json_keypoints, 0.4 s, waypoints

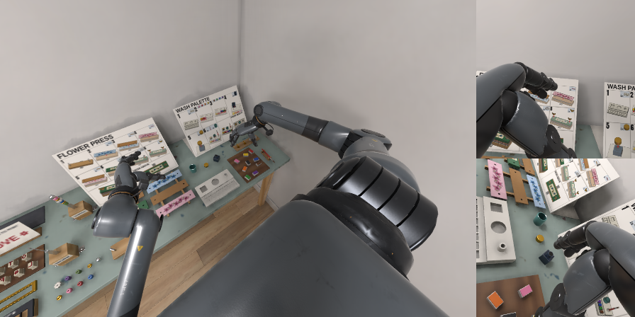R 527 -418 995, 1 0 -100, 68 73 1, 96, tips 17 -13 122, 29 106 123, 6 107 125, -18 107 121. L 549 -8 1140, 42 -64 -65, -91 -29 -30, 96, tips 17 13 122, 29 -106 124, 6 -107 125, -18 -107 121. Base. Camera 109 -46 1602, 48 -38 -79, -62 -78 0
{"right": {"points": [525.9, -418.1, 1114.6, 487.5, -460.4, 994.2, 566.5, -375.5, 995.0], "thumb": [16.9, -12.7, 121.9], "index": [29.1, 106.1, 123.5], "middle": [5.6, 107.0, 124.6], "ring": [-18.0, 106.8, 121.1]}, "left": {"points": [498.6, 69.0, 1217.8, 496.0, -24.5, 1122.8, 601.4, 9.0, 1157.8], "thumb": [16.8, 12.6, 122.0], "index": [29.1, -105.9, 123.5], "middle": [5.6, -106.9, 124.6], "ring": [-18.0, -107.0, 121.0]}, "base": [0.0, 0.0, 0.000]}

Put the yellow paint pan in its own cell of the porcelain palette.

{"right": {"points": [526.5, -417.9, 1114.3, 487.6, -460.9, 994.3, 566.5, -375.8, 994.3], "thumb": [16.8, -12.6, 122.0], "index": [29.1, 105.9, 123.5], "middle": [5.6, 106.9, 124.6]}, "left": {"points": [498.3, 68.3, 1217.9, 495.8, -25.0, 1122.8, 601.1, 8.4, 1157.9]}, "base": [94.2, -4.4, -0.097]}
